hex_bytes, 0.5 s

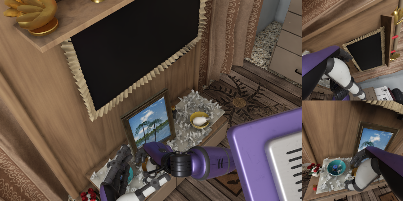R -129 1320 677, -39 92 -7, -23 -2 97, 90, tips 27 24 217, 42 140 219, 11 140 219, -17 70 116, -37 68 104. L -91 899 480, 64 -18 74, 72 -21 -67, 168, tips 26 19 216, 37 -182 218, 7 -183 219, -22 -184 213, -49 -181 180. Camera 1494, -5 76 65, 100 7 0

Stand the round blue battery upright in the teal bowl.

3E38A94C780080080076D8008008008008008008008008008008008008008008007FF803800800800800000800800800800800800800800800800800800800800800
